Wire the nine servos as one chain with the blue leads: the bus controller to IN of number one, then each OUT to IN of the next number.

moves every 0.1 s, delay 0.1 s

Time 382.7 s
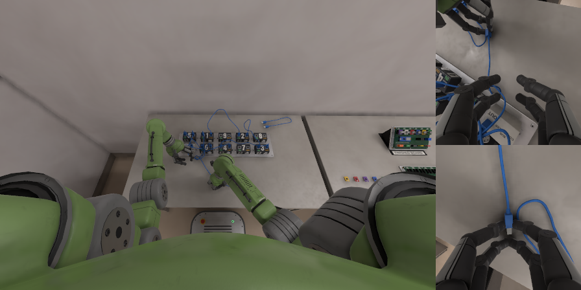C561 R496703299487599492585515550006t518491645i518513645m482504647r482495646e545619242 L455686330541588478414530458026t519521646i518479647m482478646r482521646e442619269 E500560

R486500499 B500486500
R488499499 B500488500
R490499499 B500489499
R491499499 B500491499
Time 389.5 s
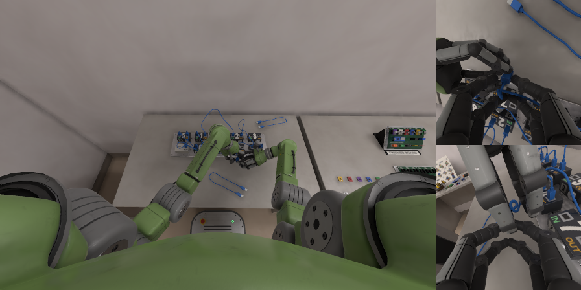C561 R529687326414550492510531595006t518491645i518513645m482504647r482495646e557623266 L523681333538593504408538490021t518512647i518475647m482492647r482506647e461623264 E500560

Lm500507499r500494499
Lt500495498i500507498m500509496r500491495
Lt500485493i500522493m500523487r500477486
Lt500475486i500536483m500536474r500463473
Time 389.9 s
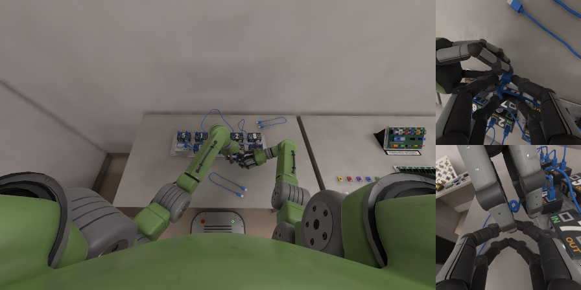C561 R529687326414550492510531595006t518491645i518513645m482504647r482495646e557623265 L523681333538593504408538490017t518511646i518478646m482494648r482505648e461623263 E500560

Lt500470481i500540477m500544464r500456463
Li500538477m500543465r500456464
Li500537478
hold
